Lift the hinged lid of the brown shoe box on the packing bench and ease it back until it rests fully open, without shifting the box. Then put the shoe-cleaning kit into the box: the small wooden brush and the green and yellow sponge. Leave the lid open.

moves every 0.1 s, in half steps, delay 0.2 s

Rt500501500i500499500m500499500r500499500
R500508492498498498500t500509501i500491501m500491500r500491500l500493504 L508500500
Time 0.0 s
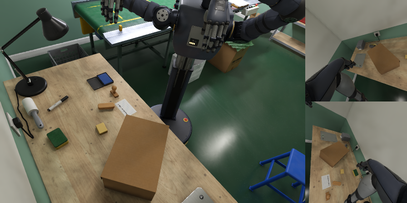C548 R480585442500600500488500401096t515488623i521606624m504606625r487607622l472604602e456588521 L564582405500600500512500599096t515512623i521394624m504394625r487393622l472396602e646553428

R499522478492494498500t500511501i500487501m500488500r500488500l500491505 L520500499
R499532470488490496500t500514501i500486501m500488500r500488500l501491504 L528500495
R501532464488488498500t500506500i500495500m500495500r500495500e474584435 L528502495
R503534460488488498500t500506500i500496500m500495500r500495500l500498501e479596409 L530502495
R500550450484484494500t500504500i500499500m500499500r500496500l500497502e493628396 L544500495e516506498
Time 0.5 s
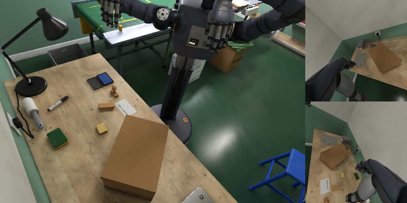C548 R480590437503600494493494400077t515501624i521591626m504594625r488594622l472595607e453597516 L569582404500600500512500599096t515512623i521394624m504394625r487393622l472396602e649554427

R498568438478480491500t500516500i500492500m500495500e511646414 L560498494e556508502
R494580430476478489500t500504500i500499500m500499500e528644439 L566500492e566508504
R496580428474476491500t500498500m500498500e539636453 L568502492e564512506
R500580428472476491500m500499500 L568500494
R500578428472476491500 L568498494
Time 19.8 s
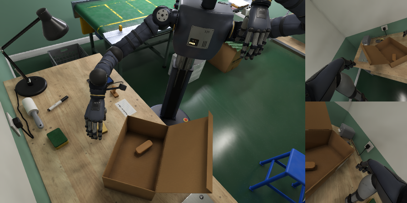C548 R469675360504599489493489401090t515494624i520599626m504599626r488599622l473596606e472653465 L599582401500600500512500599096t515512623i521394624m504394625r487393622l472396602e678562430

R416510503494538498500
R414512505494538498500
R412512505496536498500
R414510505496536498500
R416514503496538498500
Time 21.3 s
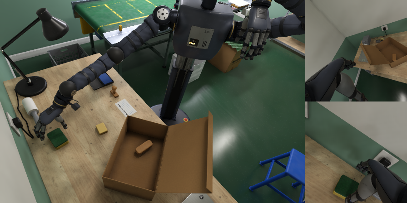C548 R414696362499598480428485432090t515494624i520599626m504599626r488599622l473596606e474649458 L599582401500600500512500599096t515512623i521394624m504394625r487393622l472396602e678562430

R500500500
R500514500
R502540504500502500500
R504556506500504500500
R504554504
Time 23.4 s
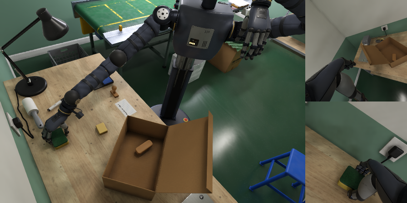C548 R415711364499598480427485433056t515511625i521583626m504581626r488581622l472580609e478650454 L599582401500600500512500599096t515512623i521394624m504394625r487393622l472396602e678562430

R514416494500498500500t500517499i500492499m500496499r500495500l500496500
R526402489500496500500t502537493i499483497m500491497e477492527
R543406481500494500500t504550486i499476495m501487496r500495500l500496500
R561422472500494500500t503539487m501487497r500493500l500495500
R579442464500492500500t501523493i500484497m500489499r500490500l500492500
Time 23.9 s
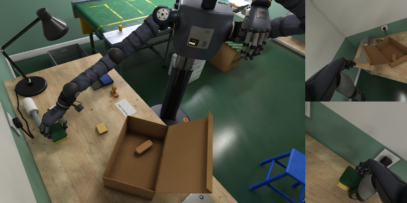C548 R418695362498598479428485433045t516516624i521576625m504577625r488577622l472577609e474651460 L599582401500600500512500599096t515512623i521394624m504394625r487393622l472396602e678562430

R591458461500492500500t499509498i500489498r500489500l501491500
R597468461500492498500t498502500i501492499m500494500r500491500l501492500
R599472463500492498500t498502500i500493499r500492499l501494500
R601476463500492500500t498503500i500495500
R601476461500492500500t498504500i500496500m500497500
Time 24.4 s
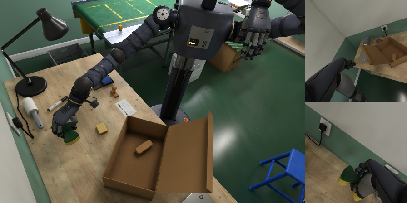C548 R439680353500598479432484428024t518529623i520569625m504568625r487568622l472568610e476652458 L599582401500600500512500599096t515512623i521394624m504394625r487393622l472396602e678562430

R599474461500492500500t499505499
R597472461500492500500t499506499i500496499r500496500l500498500
R599474463500492500500t499507499
R601474463500492498500t499507499i500496499
R601474463500492498500
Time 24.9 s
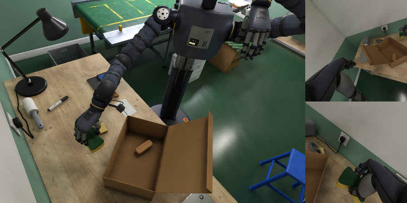C548 R466673343501598479438484423035t517519625i521569626m504567626r487565622l473564610e484653449 L599582401500600500512500599096t515512623i521394624m504394625r487393622l472396602e678562430

R599474461500492500500i500497500e541484459
R597472461500492500500
R595480461500492500500t498508499
R595496461500492500500
R575530468
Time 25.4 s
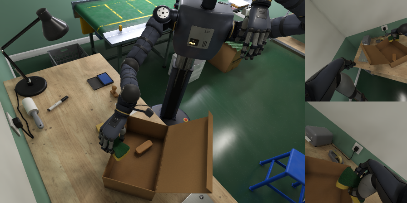C548 R492666333503598479443485419037t517517625i521570626m504567626r487564623l472563610e496650439 L599582401500600500512500599096t515512623i521394624m504394625r487393622l472396602e678562430

R545570483500498500500
R518602495
R502610496
R500612498
R502614500
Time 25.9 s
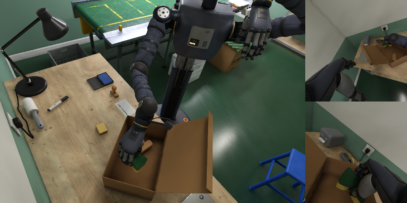C548 R509678326503598480446485417038t516516625i521570626m504567626r487564623l472563610e507652435 L600582401500600500512500599096t515512623i521394624m504394625r487393622l472396602e678562430

R504602502
R502578502
R498554500
R498536500
R498520500
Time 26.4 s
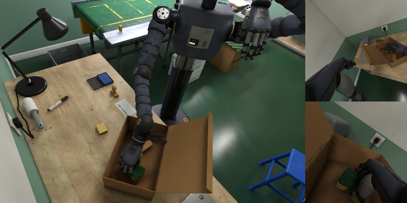C548 R509705326504598480446485417038t516516625i521570626m504567626r487564623l472563610e512658437 L599582401500600500512500599096t515512623i521394624m504394625r487393622l472396602e678562430

R498508500
hold
hold
hold
R500500500t499506500i500499500m500501500r500501500l500503500
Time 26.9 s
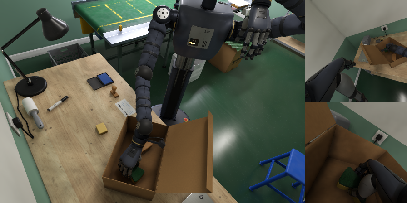C548 R509710326504598480446485417038t516516625i521570626m504567626r487564623l472563610e514658436 L599582401500600500512500599096t515512623i521394624m504394625r487393622l472396602e678562430

R500498502t498496500i500510500m500513501r500514501l499516501
R498496500t499484500i500523500m500526500r500526501l499529498
R498494500t499482499i500525499r501529499l499528496
R500488500t499484498i500520498m501521498r501524497l500519495
R500478500t500492499i500508499m500510499r501513497l501509497e488496502
R498454498r500504499l501504498
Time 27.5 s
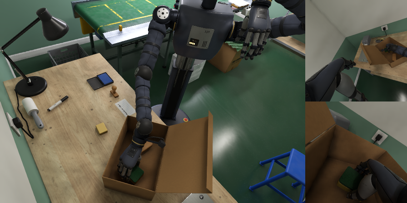C548 R509709326504598480446485417073t515502625i521591627m504589626r487587624l471590609e513658437 L599582401500600500512500599096t515512623i521394624m504394625r487393622l472396602e678562430

R498430498t500501500i500499500
R500412498t500501500
R500404500m500499500
R500400502
R498400504
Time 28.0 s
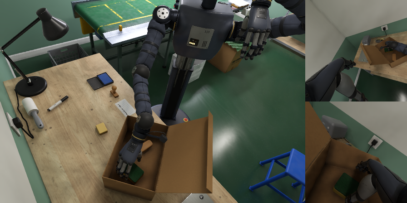C548 R508696326504598480446485417088t515495624i521598625m504599625r488599622l473595607e509656436 L599582401500600500512500599096t515512623i521394624m504394625r487393622l472396602e678562430

R490400510
R477408519e468474497
R459420531
R443432540
R433440546
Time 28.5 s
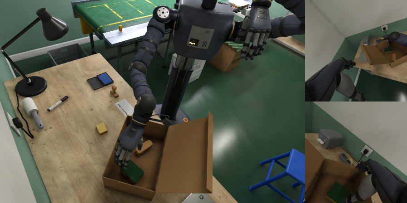C548 R506669328504598479446484417088t515495624i521598625m504598625r488599622l473595607e504650435 L599582401500600500512500599096t515512623i521394624m504394625r487393622l472396602e678562430

R437450544
R461470529
hold
hold
hold
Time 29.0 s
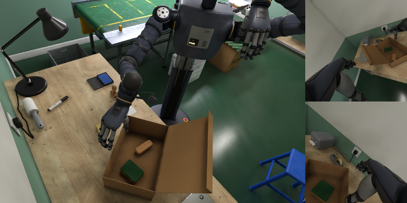C548 R492655338504598479446484417088t515495624i521598625m504598625r488599622l473595607e492648440 L599582401500600500512500599096t515512623i521394624m504394625r487393622l472396602e678562430

hold
hold
hold
hold
hold
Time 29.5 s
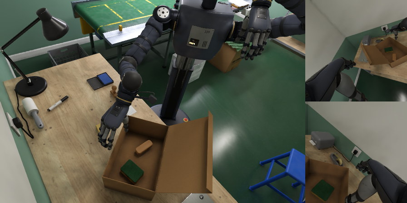C548 R492655338504598480446485417088t515495624i521598625m504598625r488599622l473595607e492648440 L599582401500600500512500599096t515512623i521394624m504394625r487393622l472396602e678562430

hold
hold
hold
hold
hold
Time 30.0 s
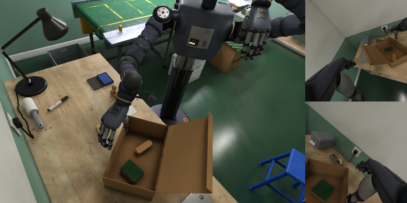C548 R492655338504598480446485417088t515495624i521598625m504598625r488599622l473595607e492648440 L599582401500600500512500599096t515512623i521394624m504394625r487393622l472396602e678562430

hold
hold
hold
hold
hold
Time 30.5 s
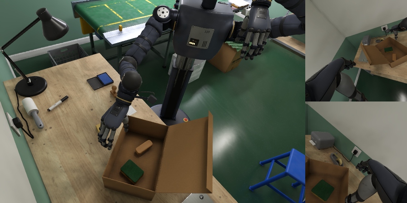C548 R492655338504598480446485417088t515495624i521598625m504598625r488599622l473595607e492648440 L599582401500600500512500599096t515512623i521394624m504394625r487393622l472396602e678562430

done
